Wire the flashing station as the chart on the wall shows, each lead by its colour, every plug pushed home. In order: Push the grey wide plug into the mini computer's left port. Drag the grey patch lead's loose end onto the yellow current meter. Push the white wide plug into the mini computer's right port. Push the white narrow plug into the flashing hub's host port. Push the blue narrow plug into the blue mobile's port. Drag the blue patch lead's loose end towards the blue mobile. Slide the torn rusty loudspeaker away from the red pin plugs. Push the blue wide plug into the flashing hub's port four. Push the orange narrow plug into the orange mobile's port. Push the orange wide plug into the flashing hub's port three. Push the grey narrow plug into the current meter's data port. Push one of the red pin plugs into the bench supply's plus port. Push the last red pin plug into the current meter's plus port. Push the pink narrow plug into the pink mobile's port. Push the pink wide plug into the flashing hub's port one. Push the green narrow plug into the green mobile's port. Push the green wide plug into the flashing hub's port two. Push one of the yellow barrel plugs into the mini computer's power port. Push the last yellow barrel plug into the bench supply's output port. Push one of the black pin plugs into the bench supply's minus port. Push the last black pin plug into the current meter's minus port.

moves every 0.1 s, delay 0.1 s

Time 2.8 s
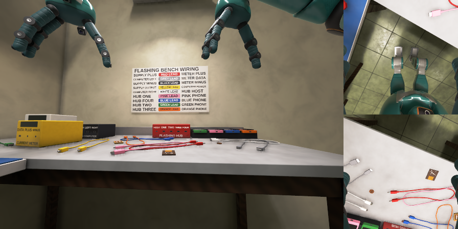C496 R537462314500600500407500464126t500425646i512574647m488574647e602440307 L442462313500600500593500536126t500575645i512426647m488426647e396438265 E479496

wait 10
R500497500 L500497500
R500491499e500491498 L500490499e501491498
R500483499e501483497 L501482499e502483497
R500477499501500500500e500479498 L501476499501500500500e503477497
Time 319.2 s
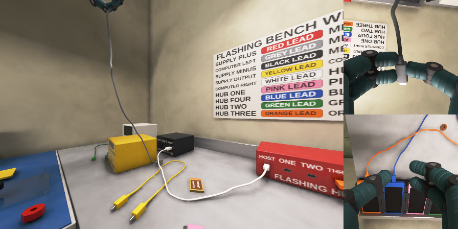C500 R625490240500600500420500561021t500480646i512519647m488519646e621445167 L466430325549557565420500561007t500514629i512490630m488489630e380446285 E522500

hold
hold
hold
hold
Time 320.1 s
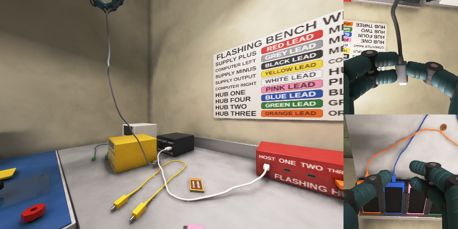C500 R625490240500600500420500561021t500480646i512519647m488519646e621445167 L466430326549558565420500561007t500514629i512490630m488489630e380446285 E522500

L500492498502501498500
L500485496503502497500
L500479495504503497500
L501476494505503496500
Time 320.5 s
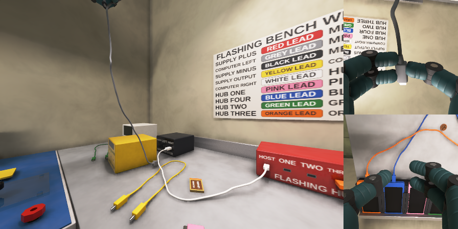C500 R625490240500600500420500561021t500480646i512519647m488519646e621445167 L466426325552554566421500562007t500514629i512490630m488489630e380446285 E522500

L501475495505503495500
L500474495505503495500e504497503
L501474496505503496500e505496504
L505473499505503496500
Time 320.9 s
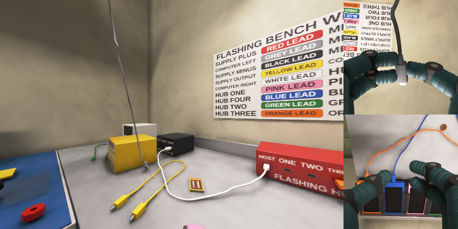C500 R625490240500600500420500560021t500480646i512519647m488519646e621446167 L466415322558546567424501565007t500514629i512490630m488489630e382445287 E522500

L510473502505504496500
L515473507505505496500
L517473510505505495500
L518474511504505495500
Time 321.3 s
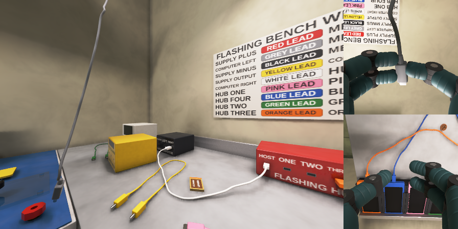C500 R625489240500600500420500561021t500480646i512519647m488519646e621445167 L471401324566536566429500571007t500514629i512490630m488489630e390440295 E522500

L517476510504505496500
L517478510504505496500
L518480510503504496500
L522486511502504497500
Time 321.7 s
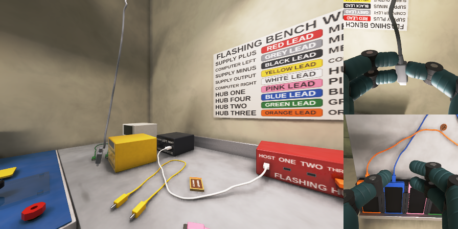C500 R625489240500600500420500561021t500480646i512519647m488519646e621445167 L479391328573529562435500576007t500514629i512490630m488489630e399437301 E522500

L526491512502505498500
L528497514501505499500
L530500515501505500500
L531501514500505500500
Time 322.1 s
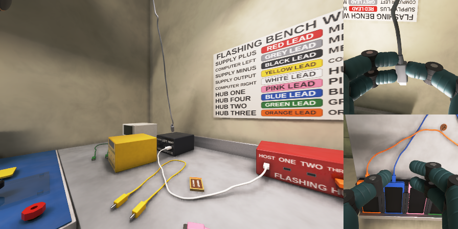C500 R625489240500600500420500561021t500480646i512519647m488519646e621445167 L489387333577526558440500580007t500514629i512490630m488489630e405436305 E522500

L531501512500504500500
L531501512500504500500
L529501513500505499500
L527500514501505499500
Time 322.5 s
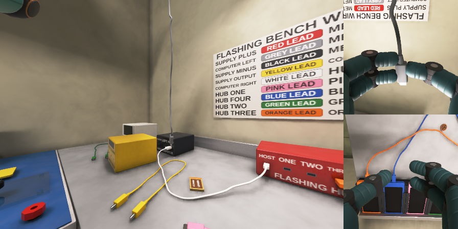C500 R625489240500600500420500561021t500480646i512519647m488519646e621445167 L503388339581527552446500584007t500514629i512490630m488489630e415435310 E522500

L524500513501504500500
L522500511
L520501510500502500500
L519501511
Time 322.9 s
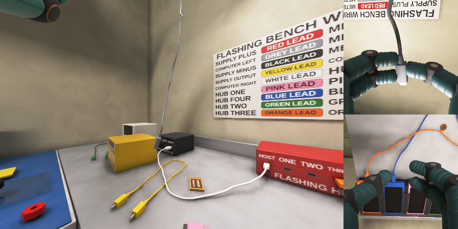C500 R625489240500600500420500561021t500480646i512519647m488519646e621445167 L515388345584526547451500587007t500514629i512490630m488489630e426435313 E522500

L519500511500501500500
L519500510500502499500
L520501509
L520501511500501500500
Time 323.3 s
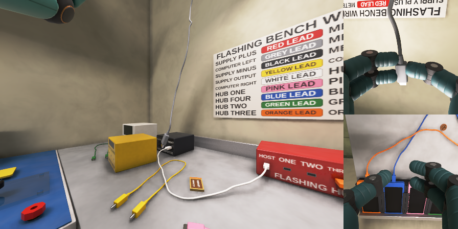C500 R625489240500600500420500561021t500480646i512519647m488519646e621445167 L523388349585526545453500588007t500514629i512490630m488489630e431435314 E522500

L519500511500502500500
L519501510
L517501510500501500500
L512501508
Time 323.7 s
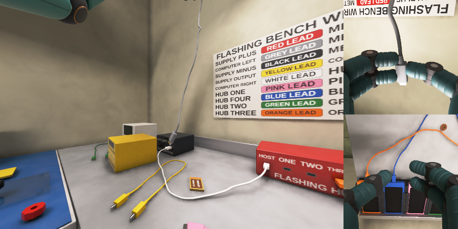C500 R625489240500600500420500561021t500480646i512519647m488519646e621445167 L531388353587526543456500590007t500514629i512490630m488489630e439434315 E522500

L507501505
L503500502
hold
hold
